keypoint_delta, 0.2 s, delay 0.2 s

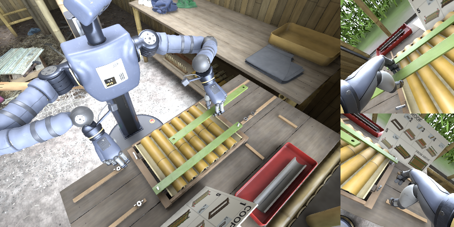R -239 653 304, 9 99 7, 61 0 -80, 49, tips 15 15 125, 24 79 125, 6 79 125, -10 40 66, -21 39 60. L 149 643 512, 1 100 0, -60 1 80, 24, tips 15 -27 124, 23 -67 125, 6 -67 125, -10 -43 56, -22 -42 51. Base. Camera 1552, -5 79 62, 100 7 0

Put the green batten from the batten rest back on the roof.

R500500500497501504502501496t500500500i500500500m500500500r500500500l500500500 L385505484506499488488500512t503472490i499513496m499514494r500501500l500500500 B500500500
